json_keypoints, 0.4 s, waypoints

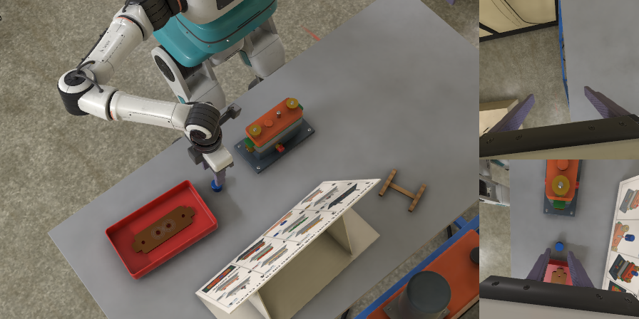R 439 -372 1007, 0 0 -100, 100 -9 0, 43. L 493 453 1059, 0 0 -100, 0 -100 0, 128. Base. Camera 1082 -727 2562, -36 24 -90, 65 76 -6
{"right": {"points": [439.1, -371.8, 1127.4, 407.0, -369.1, 1007.6, 470.1, -374.7, 1007.3]}, "left": {"points": [493.2, 453.1, 1178.6, 493.4, 379.1, 1058.6, 493.2, 527.1, 1058.6]}, "base": [0.0, 0.0, 0.000]}

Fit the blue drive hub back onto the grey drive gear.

{"right": {"points": [438.2, -372.6, 1051.5, 407.0, -371.4, 931.4, 470.4, -374.3, 931.7]}, "left": {"points": [493.3, 452.9, 1178.7, 493.5, 379.0, 1058.7, 493.3, 527.0, 1058.7]}}
